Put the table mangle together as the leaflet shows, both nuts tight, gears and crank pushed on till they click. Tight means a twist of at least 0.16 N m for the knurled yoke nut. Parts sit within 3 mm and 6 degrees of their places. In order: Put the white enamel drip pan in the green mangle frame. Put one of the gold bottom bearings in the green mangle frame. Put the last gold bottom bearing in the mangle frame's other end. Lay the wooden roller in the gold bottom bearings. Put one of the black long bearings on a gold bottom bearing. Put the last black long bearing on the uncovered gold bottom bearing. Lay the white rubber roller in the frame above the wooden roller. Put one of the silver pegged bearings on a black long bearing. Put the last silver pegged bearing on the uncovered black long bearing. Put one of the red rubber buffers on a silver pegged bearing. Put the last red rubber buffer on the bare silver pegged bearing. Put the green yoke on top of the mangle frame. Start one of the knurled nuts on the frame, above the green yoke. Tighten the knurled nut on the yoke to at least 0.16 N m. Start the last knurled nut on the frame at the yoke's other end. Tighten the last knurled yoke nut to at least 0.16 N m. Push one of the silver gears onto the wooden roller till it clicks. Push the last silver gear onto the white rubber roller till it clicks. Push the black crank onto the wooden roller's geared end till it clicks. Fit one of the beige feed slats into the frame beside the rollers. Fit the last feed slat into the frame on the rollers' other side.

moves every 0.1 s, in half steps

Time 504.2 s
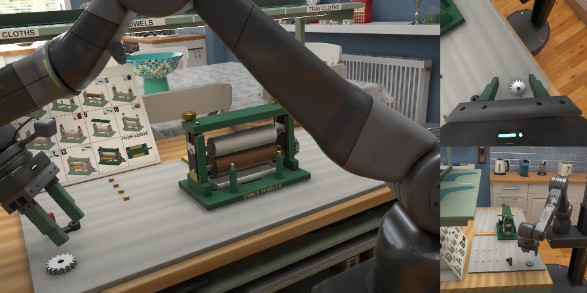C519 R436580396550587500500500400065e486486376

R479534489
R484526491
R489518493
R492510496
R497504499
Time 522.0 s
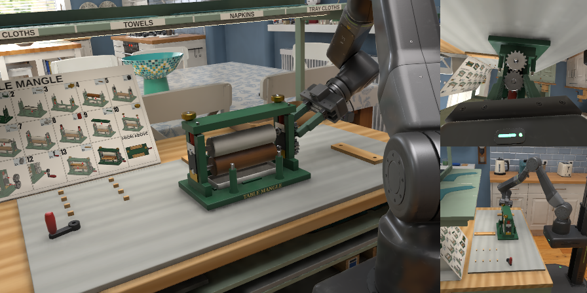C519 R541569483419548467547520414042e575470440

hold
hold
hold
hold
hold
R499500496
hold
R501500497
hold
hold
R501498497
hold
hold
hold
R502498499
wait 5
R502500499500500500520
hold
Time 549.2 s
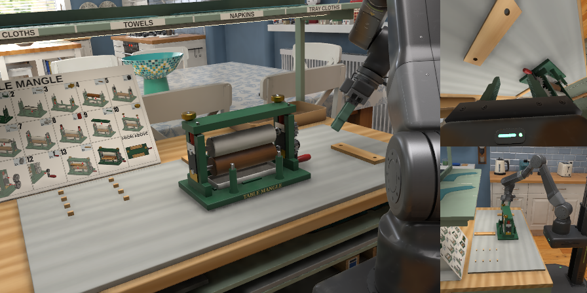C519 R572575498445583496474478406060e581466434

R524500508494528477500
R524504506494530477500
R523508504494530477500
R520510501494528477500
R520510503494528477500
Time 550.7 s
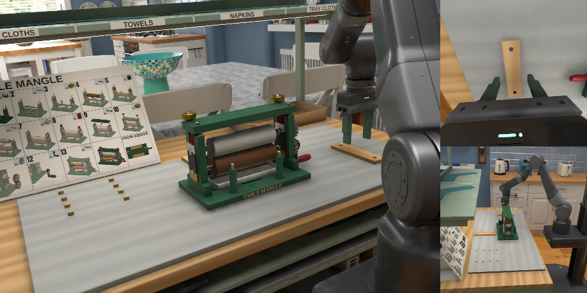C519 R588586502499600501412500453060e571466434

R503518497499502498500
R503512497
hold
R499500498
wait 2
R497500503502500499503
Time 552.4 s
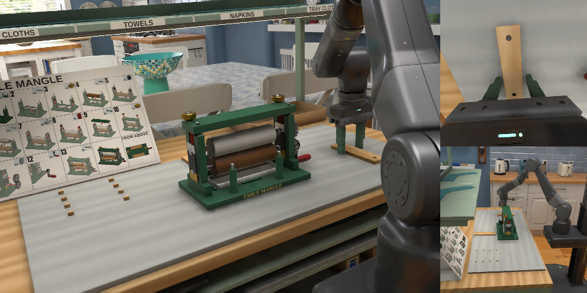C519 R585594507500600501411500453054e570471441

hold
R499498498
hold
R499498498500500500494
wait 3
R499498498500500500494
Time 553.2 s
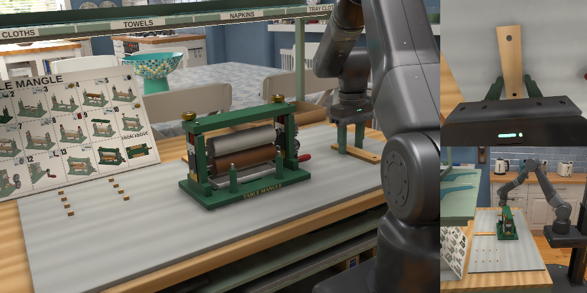C519 R585594507500600501411500453048e570471441

hold
R499498498500500500494
hold
hold
R499498498500500500494
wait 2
R499492498
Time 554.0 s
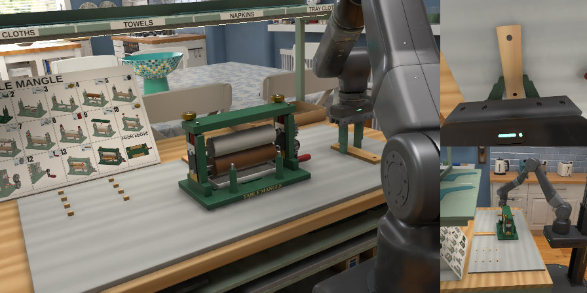C519 R585594507500600500411500453039e570471441

R501484497
R501472497
R499460496
R497454491502494499500
R494454483504488499500
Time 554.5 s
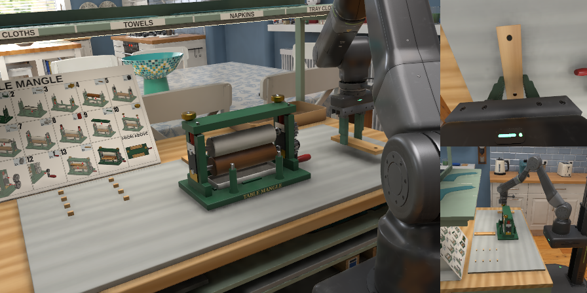C519 R585586506500600501412500452039e570468437

R492460473504480499500
R490466465504474499500
R489474457506468498500
R489478451508464497500
R489478451508464497500
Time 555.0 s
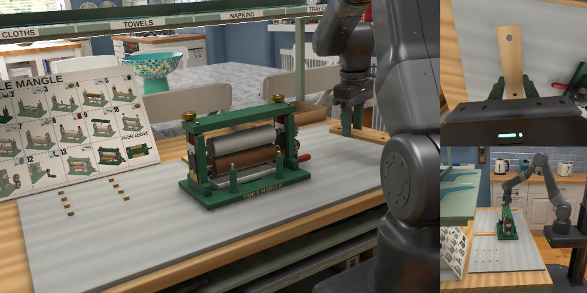C519 R583578497500600506427505431039e569459424

R489478451506464498500
R489478451506464498500
R487478452506464498500
R485478452506464498500
R483480453508464497500
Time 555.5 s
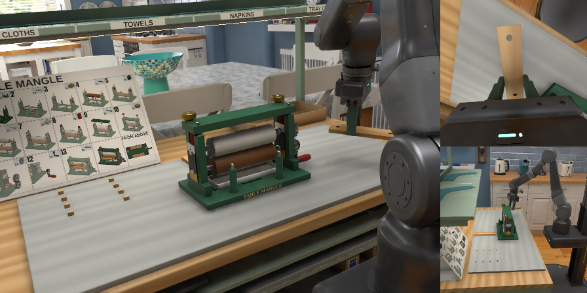C519 R579572484499599512455510412039e568452409

R472484453508464497500
R457486452506464498500
R442490451506464498500
R428492449506464500500
R424496449506464500500
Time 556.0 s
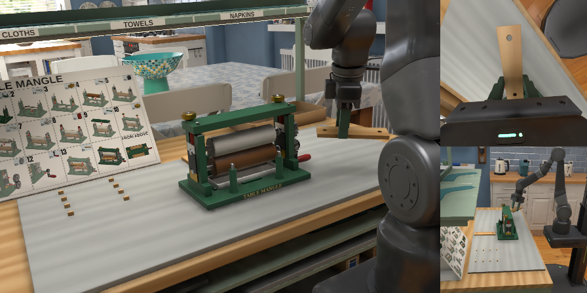C519 R566569471496598518487517402039e566448394

R423496451506464500500
R420498450506464500500
R418498449506464498500
R415496448508464497500
R414496450506464500500
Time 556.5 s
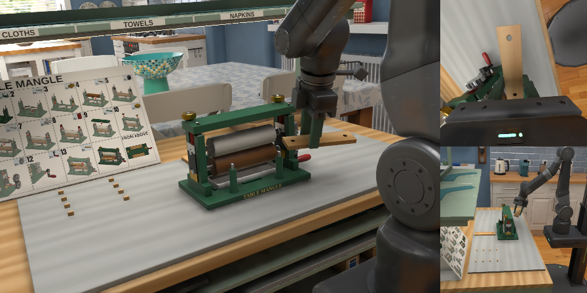C519 R545569458492597522521524405039e565446382

R417498451504466501500
R423498458504468501500
R429500468504474501500
R434500483503482501500
R440504498501490502500
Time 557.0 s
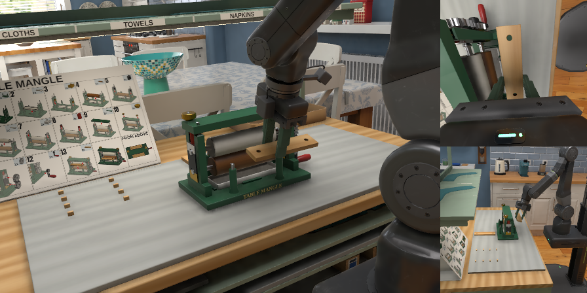C519 R525569448487596524545527415039e564446378

R448508510500496500500
R458510513
R464508513
R476506511
R484506508
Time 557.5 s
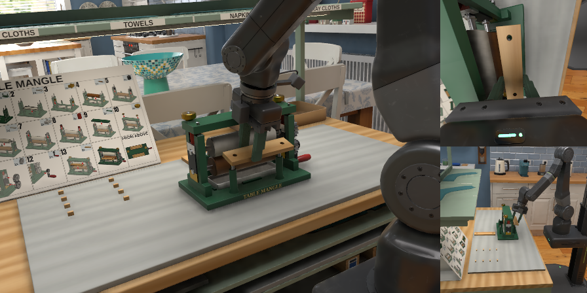C519 R514571451486596524546527416039e556447384

R492504507
R496502506
hold
hold
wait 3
R503500501
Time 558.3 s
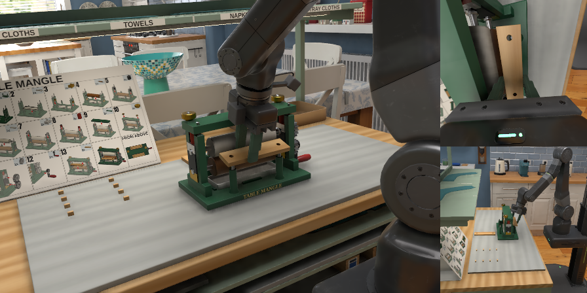C519 R512572453486596524546527416039e554448386

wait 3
R502500499
hold
R503500497
R502502495
R503502497
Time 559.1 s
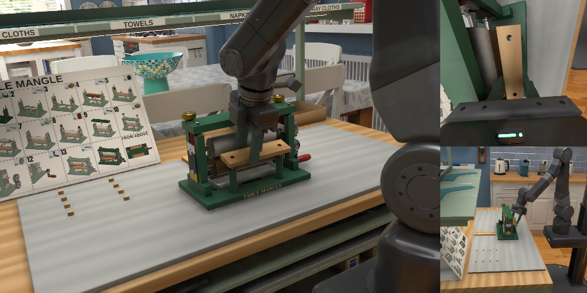C519 R513572452486596524546527416039e554448386

hold
R504500499
hold
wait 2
R500498500
R498498501
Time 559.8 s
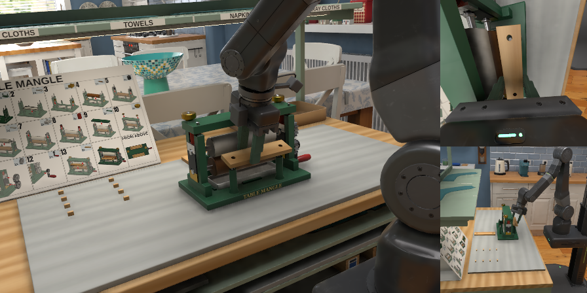C519 R513572452486596524546527416039e554448386

R497500499
hold
R499502498
hold
R500502500
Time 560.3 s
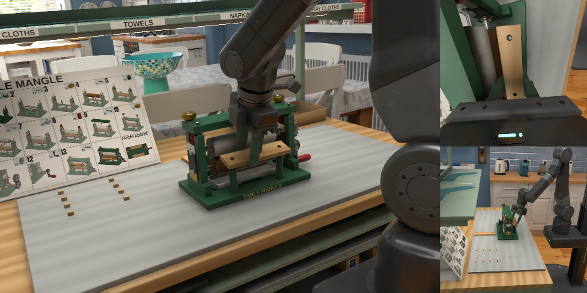C519 R513573452486596524546527416039e554448386

R500504500
hold
R500498500
hold
hold
hold
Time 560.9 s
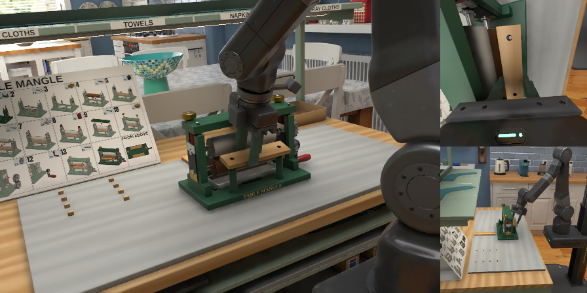C519 R513573452486596524546527416039e554448386

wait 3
R502500499
hold
R502500499
R501502497
R501504497
hold
R500502500
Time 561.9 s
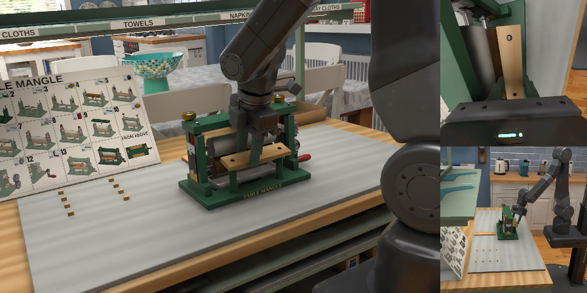C519 R513574452486596524546527416039e553448387

hold
R502500499
R503502501
R502502499
R502504499
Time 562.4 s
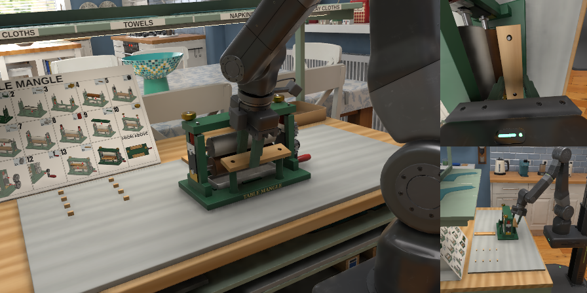C519 R513574452486596524546527416039e553448387

R499504498
hold
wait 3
R502502499500500500514
R502502499501500502507
hold
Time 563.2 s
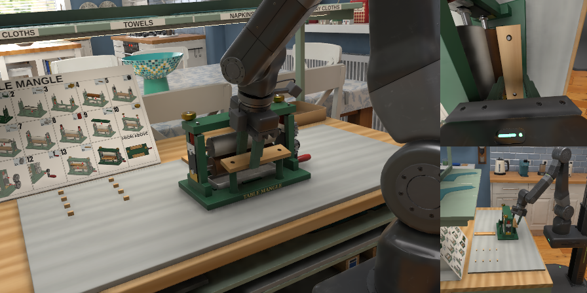C519 R513575452486596524546528416051e553448387

R500500500500500500500
hold
hold
R501500497
hold
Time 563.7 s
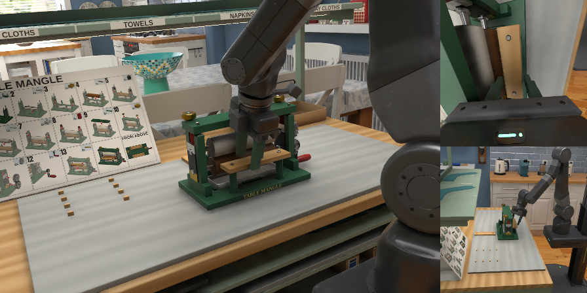C519 R513575452486596524546528416046e552448387

hold
hold
R503494497
R504488492
R506480487500502500500
R510470486498504501500
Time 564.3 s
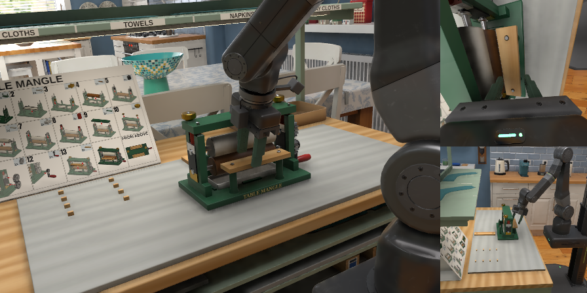C519 R514572450486596524545528415046e555447385

R510454486496508499500
R510440488493512498500
R509426490489516498500
R509418495487522498500
R503420501487526498500
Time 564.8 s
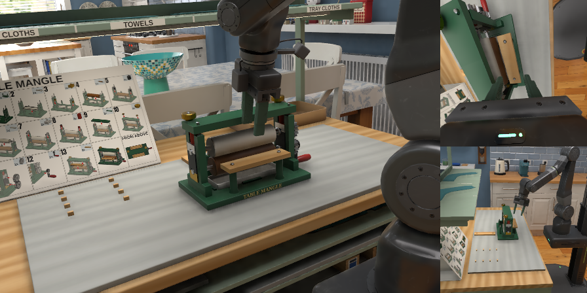C519 R516553448490598518532520407046e566446375

R496430508487528498505
R489450521487530498500
R479466537489532498504
R472484551491534499500
R466496559493536498500
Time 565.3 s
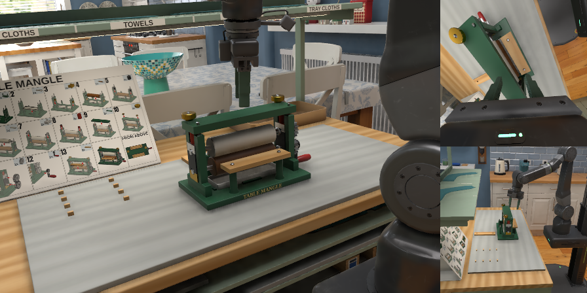C519 R511543456495599510503510401050e562446380

R463502562493536498500
R461502563493536498504
R461500563494536500500
R461502563494536500505
R464508558494538500500
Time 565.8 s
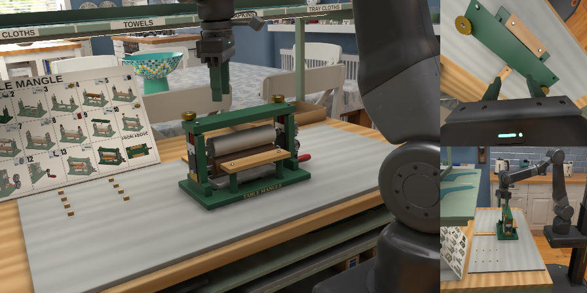C519 R500544474499600503470503405055e547451397

R468516552494538500500
R474530546496536499500
R477546542497536499500
R481560535500536500500
R482570528501538502504
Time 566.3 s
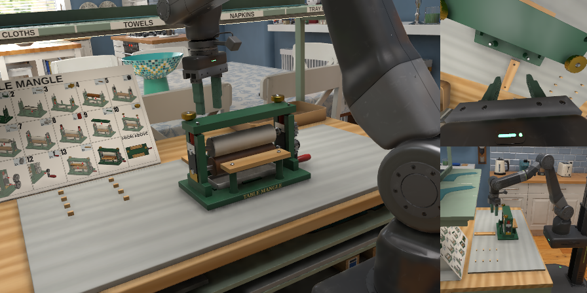C519 R494556485500600500439500421055e536459411

R482572521503538501500
R482572521502536499500
R483570523500532500500
R485570524501530502500
R487564528501526502500
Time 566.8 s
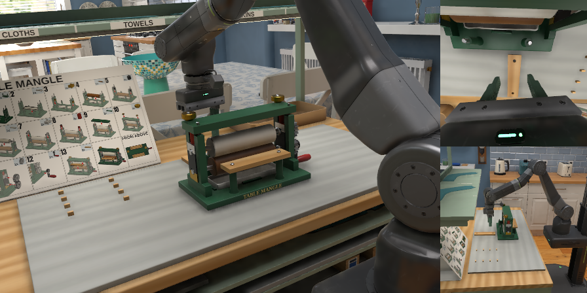C519 R489576492500600501417500444059e527468421

R486556531500522500500
R483548534500516500500
R481538537502510499504
R483526534
R484518531501502502500
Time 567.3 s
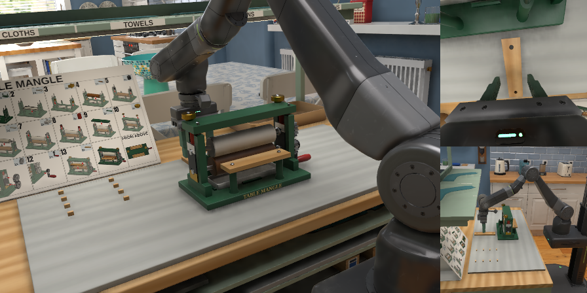C519 R484587501501600501412501453059e521479431

R487512524501500502500
R492506513
R498502505500500500497
hold
hold
